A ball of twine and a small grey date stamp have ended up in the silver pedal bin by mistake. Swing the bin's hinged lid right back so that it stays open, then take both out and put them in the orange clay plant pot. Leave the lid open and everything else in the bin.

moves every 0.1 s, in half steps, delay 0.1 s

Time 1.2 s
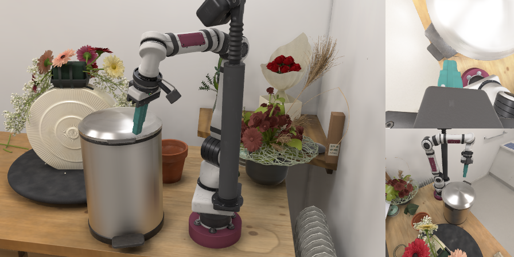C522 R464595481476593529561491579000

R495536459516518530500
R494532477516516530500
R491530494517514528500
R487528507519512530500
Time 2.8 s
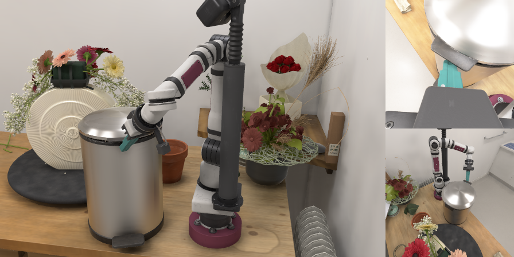C522 R454604483454571554576500565000

R496400518517508514500
R495392531520510517500
R493392544523512517500
R489394554523512517500
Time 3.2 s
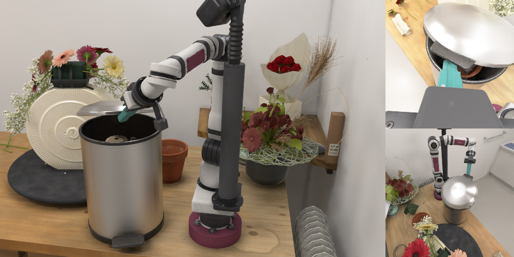C522 R454583488451560563579500561000

R488398564526512517500
R488402569527514518500
R487408577527514518500
R485414584524512515500
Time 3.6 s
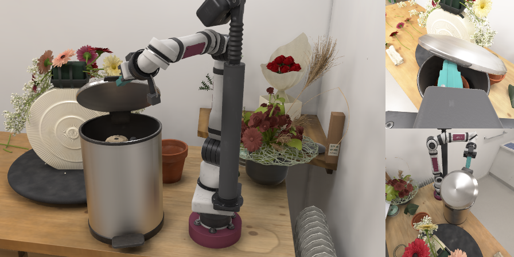C522 R451563501452543576584500554000

R485422589521510513500
R484430594517508508500
R483442598511506506500
R483452601506504503500
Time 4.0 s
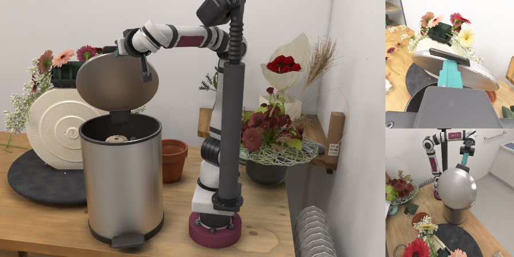C522 R448547520454531583588500548000

R483462603500502500500
R484472602496500499500
R487482588496498499500
R491490569496498499500
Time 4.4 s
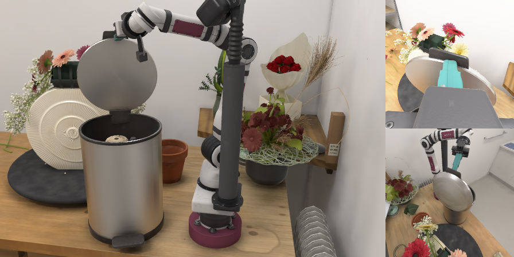C522 R444541541456533584588500547000

R492496554496498499500
R493498541
R496498521
R499498507
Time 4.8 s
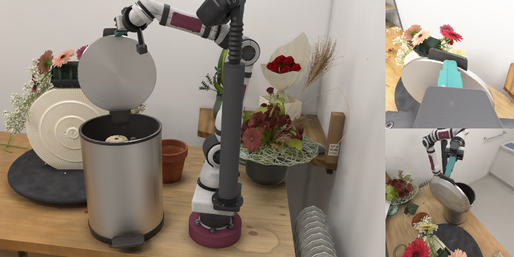C522 R443540552455535582588500548000

hold
hold
R503514483494498494500
R505530469487498487500
R504540467480498483500
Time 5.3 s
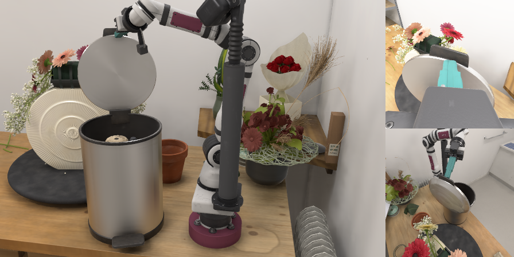C522 R443541550455538581587499549000

R501542473473498479500
R500542480470496476500
R500542483471494475540
R500542483471494475540
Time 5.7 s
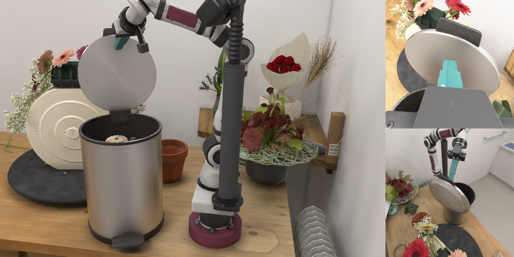C522 R443550544461559571586495551000

R501542482470494476540
R501544479471492478540
R501550476473490476540
R501554473473490476540
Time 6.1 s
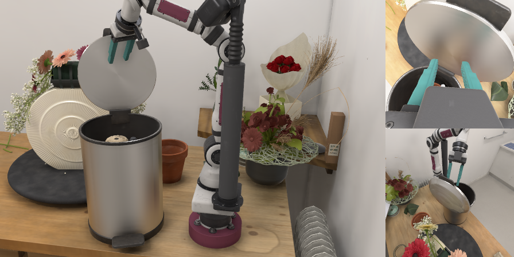C522 R444559540469578555582492557047

R501558470473490476500
R503562469473488476500
R503562469471486478500
R500566469473484479500
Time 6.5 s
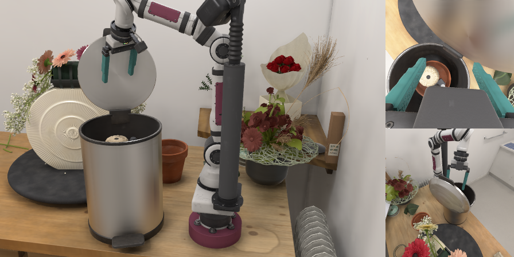C522 R444572534480591536575490565079

R500570466473482479500
R500578463474482480500
R501582462474480480500
R500584460474478483500
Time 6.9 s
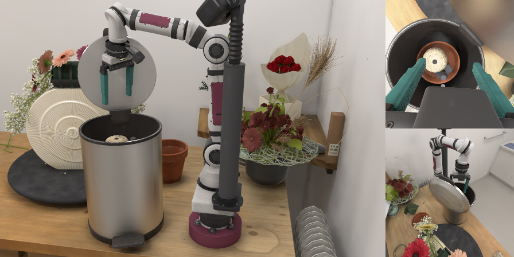C522 R444588527491598517564493576079

R498584462476478485500
R500572472482484490500
R500554483489490494500
R500528492
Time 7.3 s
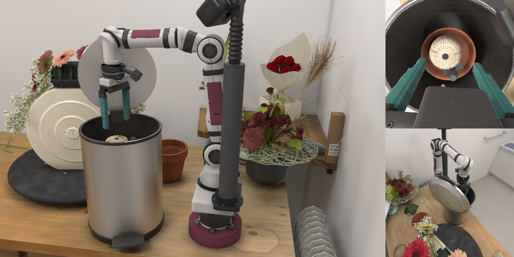C522 R444604520499600501553499585079

hold
R500500500
hold
R500502500
R499516499
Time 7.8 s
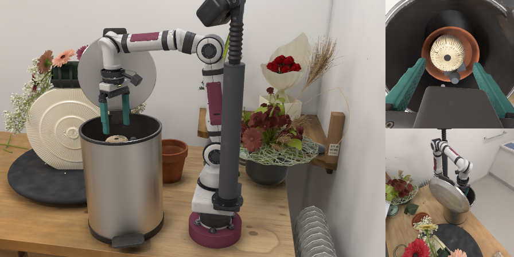C522 R444606519500600500552500585079

R496534496
R496544496
R499544499
R499540499
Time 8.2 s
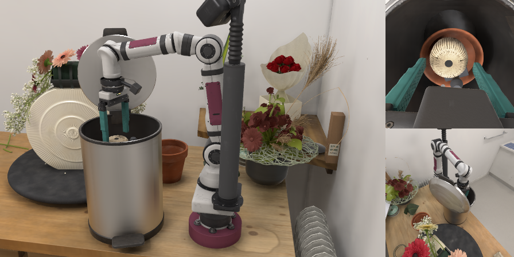C522 R443614519500600500552500585079

R500536500
R500524500
R500512500
hold
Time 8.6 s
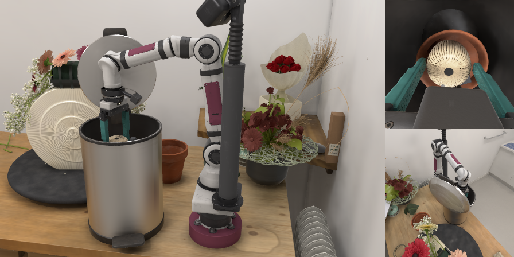C522 R443620519500600500552500585079

hold
R500500500500500500460
R500500500500500500460
R500500500500500500460
R500500500500500500460
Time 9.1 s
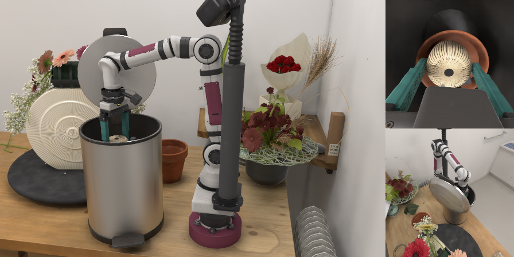C522 R443620518500600500552500585071

R500500500500500500490
R500500500500500500490
R500500500500500500490
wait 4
R500472500
R500442500
R500416500
R506402503
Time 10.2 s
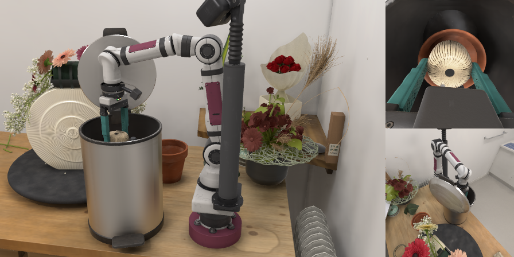C522 R443614519500600500552500585070

R528406517499500499500
R555420532497498497500
R575438540496498496500
R585448544496498496500
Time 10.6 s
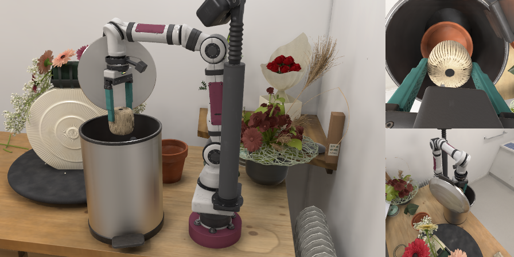C522 R449596522500600499552501586070

R590450546497500494500
R591450547496500493500
R591456550496498493500
R590466557496498493500
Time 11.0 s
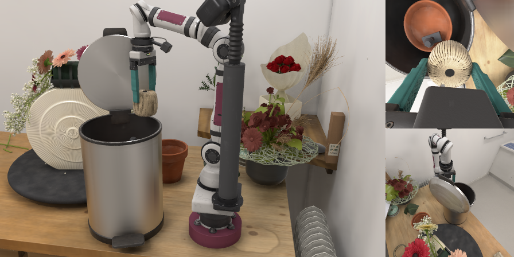C522 R467585531501600495551504586070

R583484567
R576506577499500496500
R562532583
R546552584503498500500
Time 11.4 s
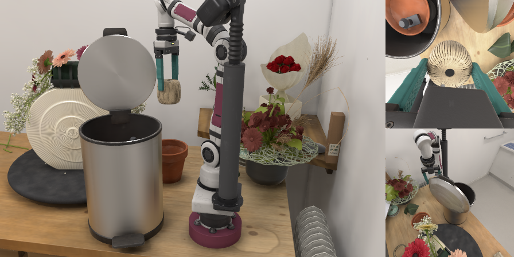C522 R484581544502600491550506586070

R529568582504498501500
R514578578506500503500
R502586575509502503500
R494588572509502503500
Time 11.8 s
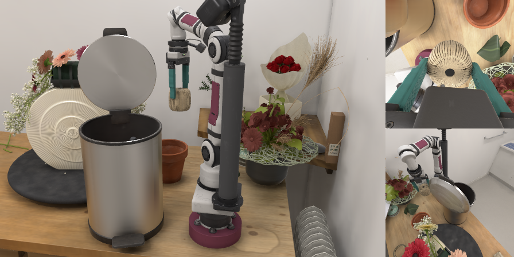C522 R490594561501600492549507587070

R485586569509502503500
R478586571
R474584570507502501500
R470584568507502501500
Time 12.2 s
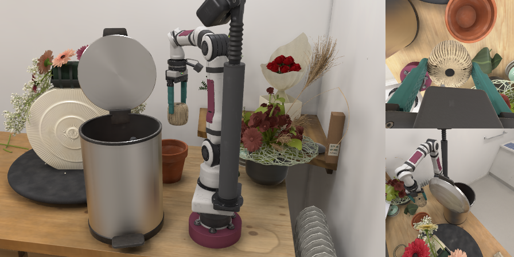C522 R488613576500600495550504586070

R465584567507502501500
R464580563507502501500
R472568548
R482554530
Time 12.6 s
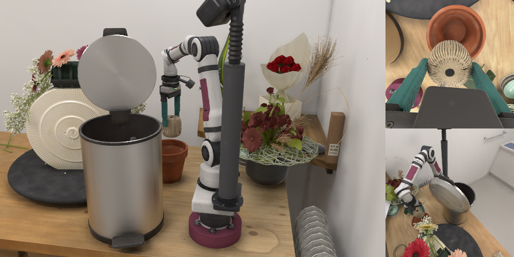C522 R481630590500600498551501586070

R492530514503502500500
R497510506
hold
hold
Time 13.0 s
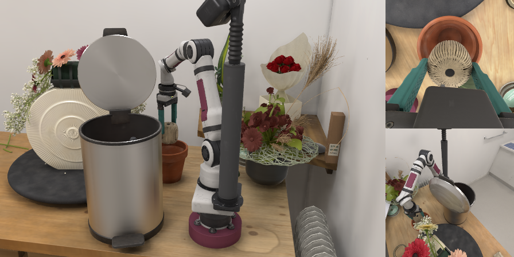C522 R478637594500600500552500585070

R501524499
R501552499
R501578499
R501594499
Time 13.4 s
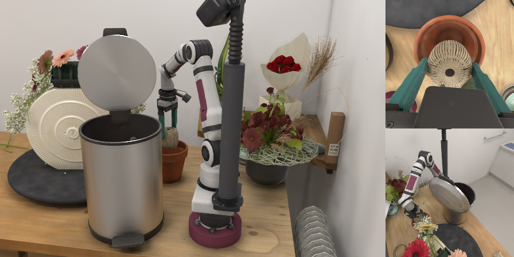C522 R479645594500600500552500585070

R500602500
R500598500
R499582499
R500564497
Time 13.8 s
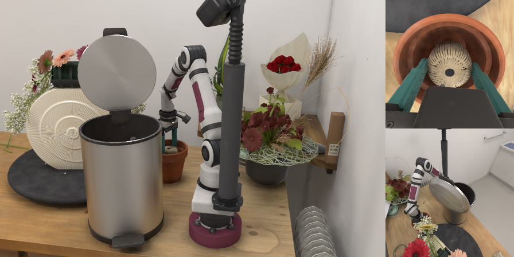C522 R479666593500600500552500585070

R501550499
R500540500
R499526501
R500514500500500500514
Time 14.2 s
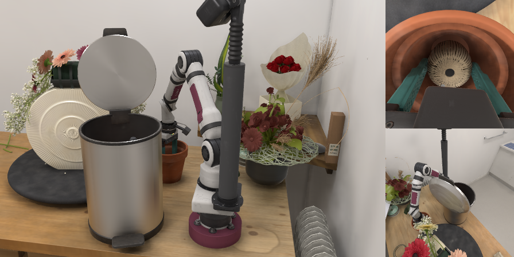C522 R479676593500600500552500585070

R500504500500500500506
hold
R500502500
R500502500500500500497
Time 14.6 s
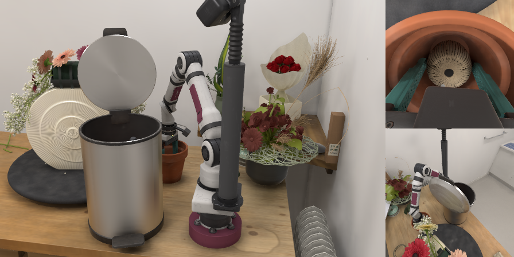C522 R479677593500600500552500585076

hold
hold
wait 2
R500474500
R500444500
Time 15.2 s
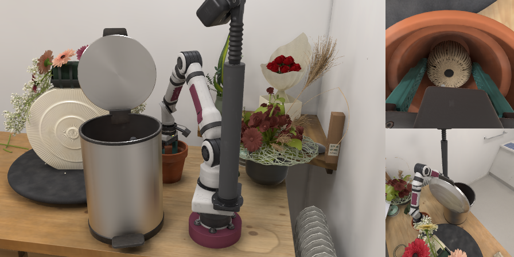C522 R479677593500600500552500585075

R500418500
R501402499
R504394490
R508394480497500500473
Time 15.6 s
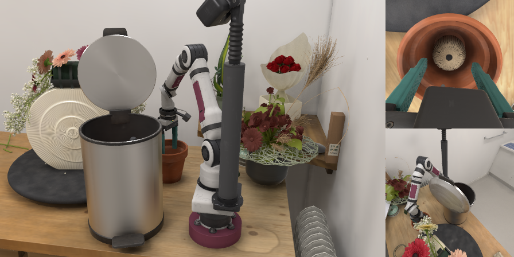C522 R479658593500600501552499585075

R515400467496498499500
R521404456496498499500
R525408446494498500500
R528410443494498500500
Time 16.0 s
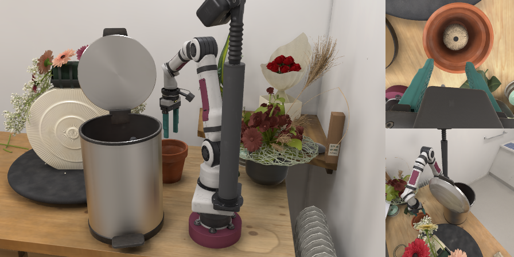C522 R482637586500600500551500586048

R529412442494498500500
R528412440494498500500
R523412442493498499500
R521410442493498499500
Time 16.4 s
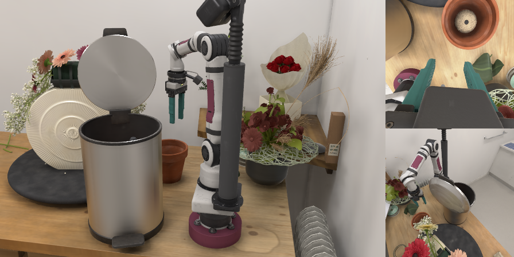C522 R488618574498600498550503586048

R516408440493498499500
R509408439493498496500
R501410439491500494500
R494412438491500494500
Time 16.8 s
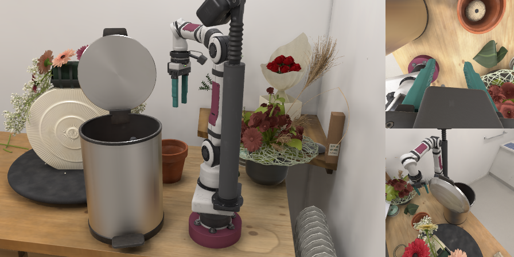C522 R491599561500600495549504587048

R484416434494500494500
R472426428494500494500
R455452423496502496500
R441480420
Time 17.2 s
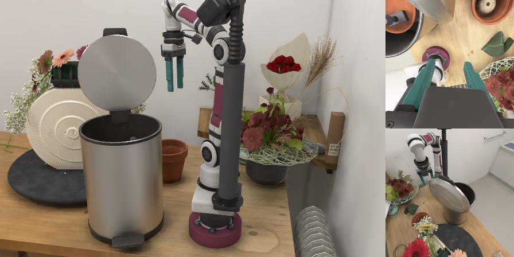C522 R486582547503600493550504587048

R431512421500500500500
R429536427501500501500
R429548433504502504500
R430554434504502507500
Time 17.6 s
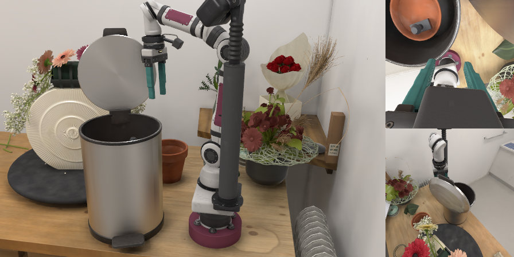C522 R472586532505600495550502586048

R431558436504502507500
R437558438504502507500
R451552452501502507500
R469544466
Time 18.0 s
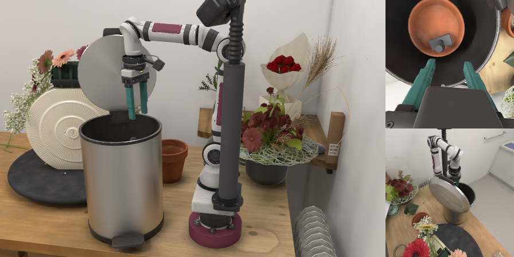C522 R459598519502600501552498586048

R483526483499500504500
hold
hold
hold
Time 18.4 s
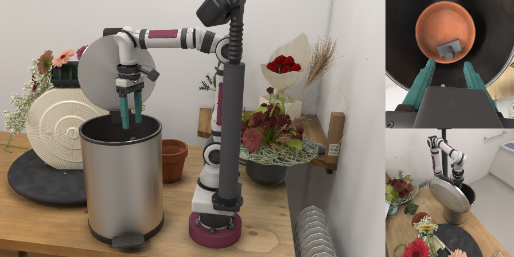C522 R456602516500600500552500586048

R499524499
R499546499
R499556499
R500554500
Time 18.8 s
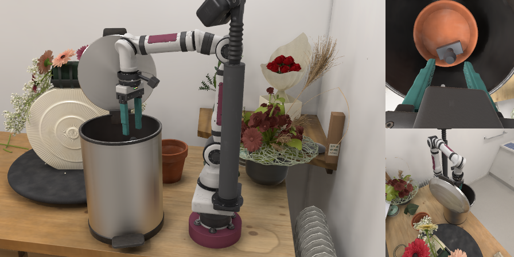C522 R456609516500600500552500586048

R500552500
R500544500
R500528500
R500514500
